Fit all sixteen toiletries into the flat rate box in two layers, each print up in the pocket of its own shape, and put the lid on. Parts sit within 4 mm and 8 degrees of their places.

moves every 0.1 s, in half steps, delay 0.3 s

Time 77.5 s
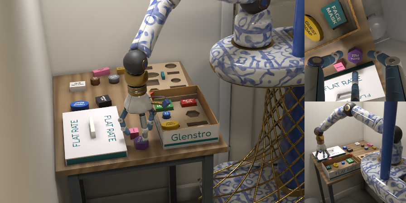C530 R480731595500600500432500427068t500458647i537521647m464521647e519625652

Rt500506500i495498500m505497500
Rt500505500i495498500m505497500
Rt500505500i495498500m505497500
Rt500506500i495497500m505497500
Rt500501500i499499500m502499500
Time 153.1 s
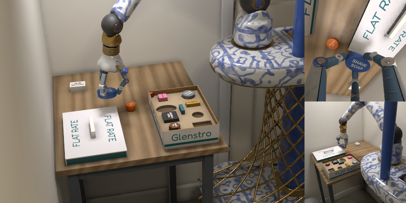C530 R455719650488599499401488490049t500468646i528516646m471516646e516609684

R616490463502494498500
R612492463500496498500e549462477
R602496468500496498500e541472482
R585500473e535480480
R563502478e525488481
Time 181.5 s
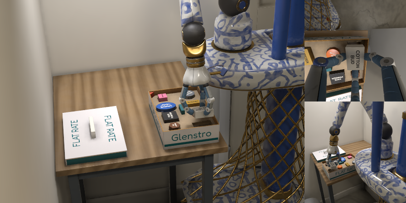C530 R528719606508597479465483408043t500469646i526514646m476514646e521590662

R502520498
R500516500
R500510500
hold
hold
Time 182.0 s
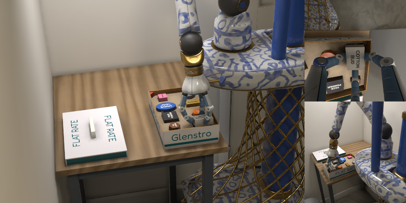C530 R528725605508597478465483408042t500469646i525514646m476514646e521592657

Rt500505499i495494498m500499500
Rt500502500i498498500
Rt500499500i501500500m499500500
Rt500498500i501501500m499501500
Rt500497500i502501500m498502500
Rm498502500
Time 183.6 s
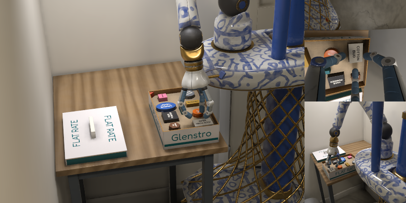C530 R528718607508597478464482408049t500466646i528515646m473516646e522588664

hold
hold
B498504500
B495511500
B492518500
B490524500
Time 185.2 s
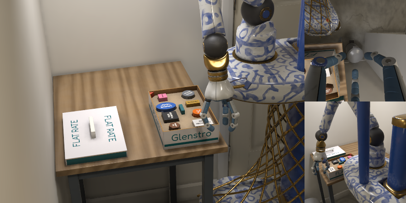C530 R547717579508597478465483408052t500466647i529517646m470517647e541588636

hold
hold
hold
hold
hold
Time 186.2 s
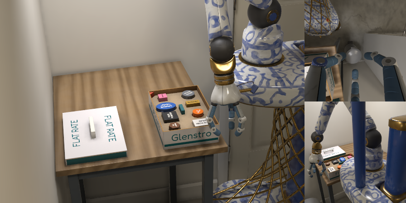C530 R547717576508597479464483408052t500466647i529517646m470517647e541589634

R376504541508534498500t500500501i500500501m500501501
R376504541510536497500t500501500i498499500m502499500
R376504541512538499500t500504499i494497498m506497498
R376504541512540499500t500500501i501501501m499500501e471530514
R376504541510540499500t500498501e469536510
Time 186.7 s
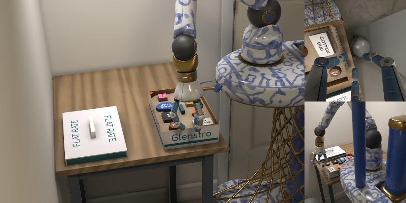C530 R518718585507598483443490418042t500471646i525514646m475514646e530594646

R376504541510540501500e468538502
R376504539510540503500
R376506539510540503500
R376508539510538503500
R378508539508532504500
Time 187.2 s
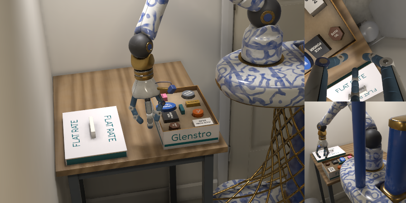C530 R484719597505599491418498443042t500471647i525515647m475514647e521604650

R384508537506528504500
R398508532506524504500
R415508525504518504500
R441508517502510504500
R463506510502506504500
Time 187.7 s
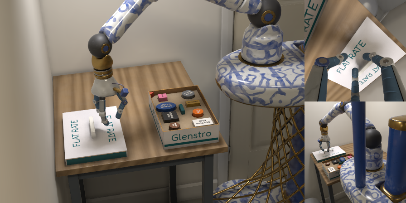C530 R451721608502600497404501473043t500470647i526515647m474514647e511621648

R480502503
hold
hold
hold
hold
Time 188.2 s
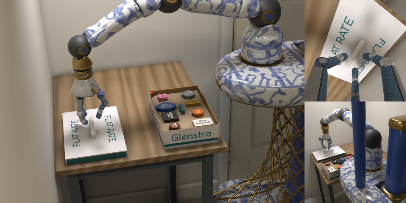C530 R437723613501600500402501482043t500470647i526515647m474514647e507635644

hold
hold
R500500498
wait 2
R500498500
R500502500t500503500i497498500m503498500
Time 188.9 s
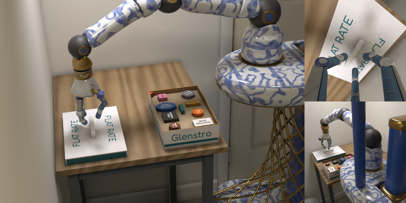C530 R437723613500600500402500482043t500470647i526515647m474514647e507634644

R500520500t500503499i497498499m504498499
R502536500t500506498i492495497m508496497
R502534500t500501500i499499500m501500500
R502520500t500502500i497498499m503498499
R500508500t500500501i501501501m499501501
R500502500t500501500i498499500m502499500
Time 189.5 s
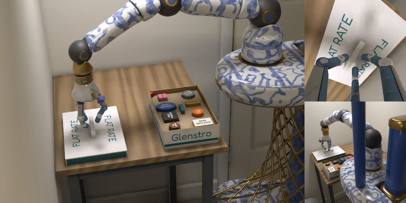C530 R437728613500600500402500482032t500475646i520512645m480512645e506638644

Rt500504498i494497498m506497498
Rt500500501i501500501m499501501
Rt500501501i500500501m500500501
Rt500502501i499499501m501499501
Rt500505500i497498500m503498500
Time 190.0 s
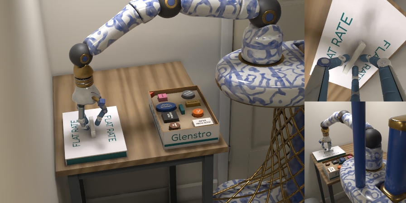C530 R437729613500600500402500482027t500477645i518510645m482510645e506638643

Rt500505500i496498500m504498500
Rt500505500i496498500m504498500
Rt500505500i496498500m504498500
Rt500500499i496498500m504497500
Rt500499499i496497500m499500500
Ri495497500
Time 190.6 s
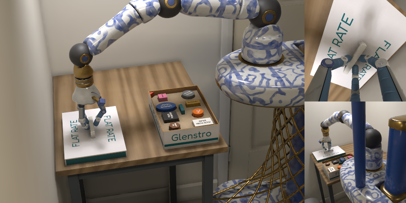C530 R437729613500600500402500482021t500481647i516509646m484509647e506638644

Ri495496500
Ri495496499
Rt500503499i496497498m503498499
Rt500509496i490493493m511493494
Rt500515493i484490489m517490490
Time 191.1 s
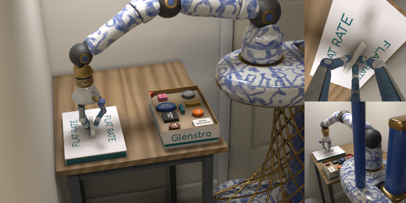C530 R437729613500600500402500482018t500480647i511508648m485509647e506638644

R500496500t500516492i484488488m516490490
R500472500i488488491m510492494
R504446502t500514494i487489490m511492493
R525430509e515430523
R547426515e526406537
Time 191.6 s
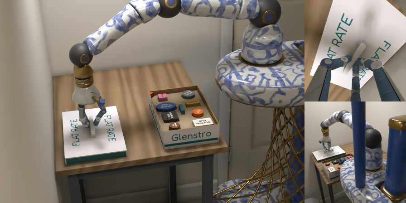C530 R437729613500600500402500482008t500481646i505506645m493506643e506638644

R569432524
R586446529
R596460535
R598468534
R600474536502502498500
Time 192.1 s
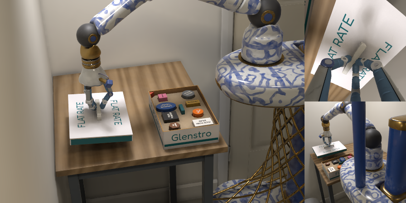C530 R446713616499600500402499482008t500481646i505506645m493506643e512618650

R600482534
R594488533
R580494528
R557500521
R537504514e517488513
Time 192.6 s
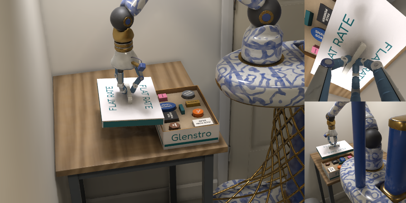C530 R472705625499600500401499483008t500481646i505506645m493506643e529594658

R518504507
hold
hold
Rt500515492
R506500500500500498500
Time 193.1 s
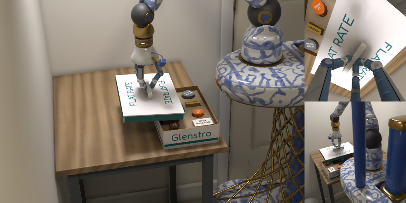C530 R486705630500600500401500483008t500481646i505506645m493506643e537587661

R530500498498498494500
R556502497497498490500
R572504498497498488500
R576504500495498488500
R576506500495498486500
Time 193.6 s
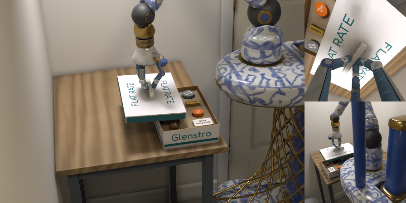C530 R489705629502600500402502483008t500482646i505506645m493506643e538587661

R570510498497498486500
R548518495
R524524495
R514518493
R514508491
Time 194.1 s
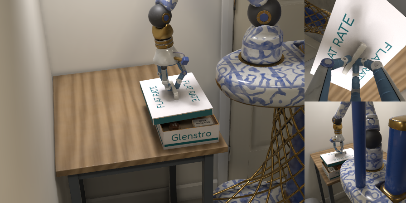C530 R510707629513599497403512481008t500482646i505506645m493506643e543583662

R512508491500500502500
R508514494502500506500
R506518498506500508500t500514493i488488490m511491492
R504516498506500508500
R502510498
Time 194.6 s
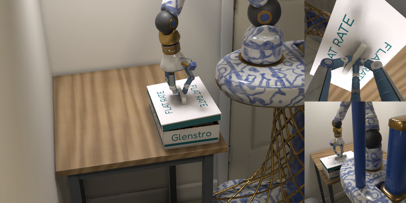C530 R513711627513599497403512481008t500482646i504506645m493506643e542584660

hold
hold
hold
R498514502500500502500
R496528502
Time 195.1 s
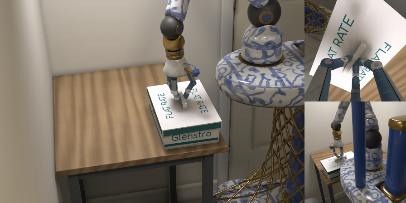C530 R514715626508600500402508481008t500481646i505506645m493506643e542584656

R498520502502500502500
hold
R500502502
hold
Rt500512495i491492494m508494495
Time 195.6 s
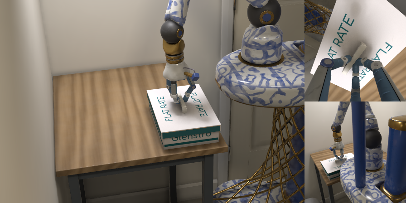C530 R513718627507600501402507481007t500481646i504506644m493506643e539586655

Rt500504498i497497498m503498498
Rt500499500i501500500m499500500
Rt500499500i501500500m499501500
Rt500499500i501501500m498501500
Rt500498500i502501500m498501500
Rt500494500i507503500m493503501
Rt500491500i518507501m489505502
Rt500494500m489505502
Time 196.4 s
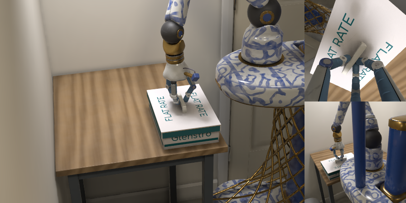C530 R513719627507600501402507481012t500479646i506507645m491507643e539586655

Rt500499500i511504501m492504502
R500496500t500502500i504501501m495502501
R500474500i501500501m497501501
R500446500
R500418500498500504500
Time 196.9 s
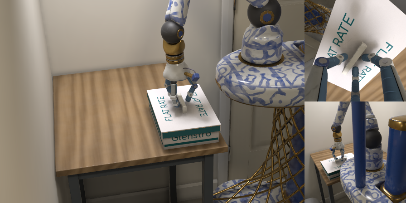C530 R513718627507600501402507481037t500471646i523514646m479513646e539586655

R502402500498500508500
R502404500498500508500
R502418500498500506500
R500452500500500504500
hold
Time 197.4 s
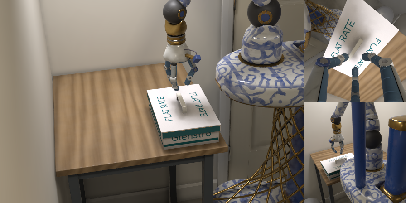C530 R514700627502600500402502481038t500473646i524514647m477513646e554577657

hold
hold
hold
hold
hold
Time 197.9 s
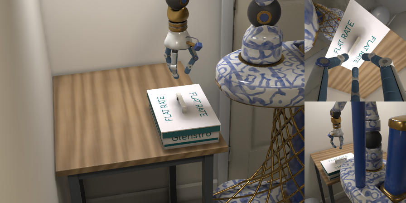C530 R513691627500600500402500481038t500473646i524514647m477513646e565573657

hold
hold
hold
hold
hold
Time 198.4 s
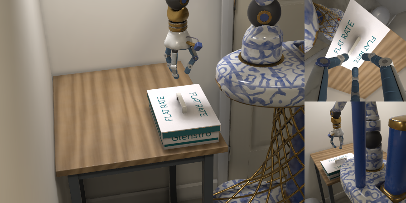C530 R513691627500600500402500481038t500473646i524514647m477513646e565573657

hold
hold
hold
hold
hold
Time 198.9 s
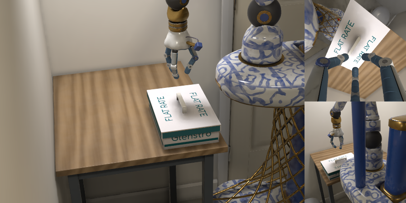C530 R513691627500600500402500481038t500473646i524514647m477513646e565573657

done
